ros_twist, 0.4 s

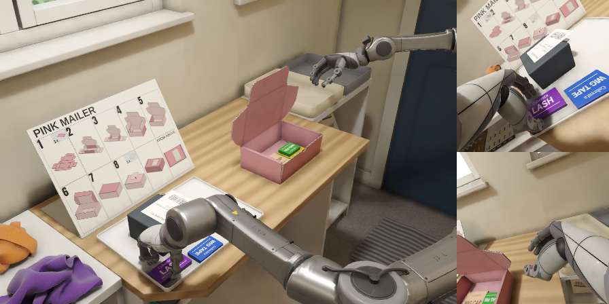R 722 -284 987, 27 74 -62, 94 -34 0, 32, tips 15 26 134, 25 75 135, 6 74 136, -11 75 131. L 709 561 828, 2 0 -100, -99 12 -2, 55, tips 13 -15 134, 26 -87 135, 7 -87 135, -11 -44 71. Base. Camera 169 1100 1591, 48 -71 -52, -83 -56 0

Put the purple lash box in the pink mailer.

right_twist: {linear: {x: 0.000, y: 0.000, z: 0.000}, angular: {x: 0.00, y: 0.00, z: 0.00}}
right_gripper: {position: 0.032}
right_thumb: {thumb_x: 0.000, thumb_y: 0.000, thumb_z: 0.000}
right_index: {index_x: 0.000, index_y: 0.000, index_z: 0.000}
right_middle: {middle_x: 0.000, middle_y: 0.000, middle_z: 0.000}
right_ring: {ring_x: 0.000, ring_y: 0.000, ring_z: 0.000}
left_twist: {linear: {x: 0.002, y: -0.001, z: -0.018}, angular: {x: 0.00, y: 0.00, z: 0.00}}
left_gripper: {position: 0.055}
left_thumb: {thumb_x: 0.000, thumb_y: 0.000, thumb_z: 0.000}
left_index: {index_x: 0.000, index_y: 0.000, index_z: 0.000}
left_middle: {middle_x: 0.000, middle_y: 0.000, middle_z: 0.000}
left_ring: {ring_x: 0.000, ring_y: 0.000, ring_z: 0.000}
cmd_vel: {linear: {x: 0.000, y: 0.000}, angular: {z: 0.000}}
